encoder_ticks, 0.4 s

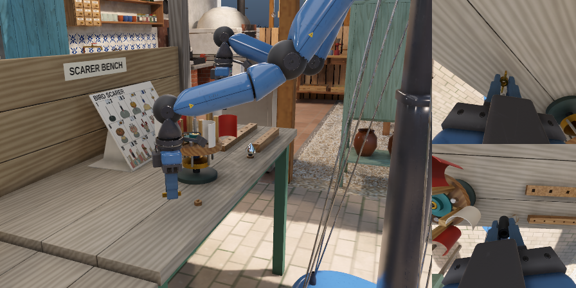R joints -13 14 98 0 -112 12, 506 -116 226, 2 0 -100, 3 -100 0, 23. L joints 16 27 48 0 -75 9, 559 353 58, 0 0 -100, 42 -91 0, 18. Torso joints 838. Base. Camera 241 1270 464, 20 -94 -27, -98 -20 -2
1899,2212,3167,2048,775,2180,23,2230,2357,2599,2048,1191,2148,18,838,0,0,2048

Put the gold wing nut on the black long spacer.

1864,2236,3169,2049,764,2215,12,2230,2345,2660,2050,1139,2341,8,838,0,0,2048
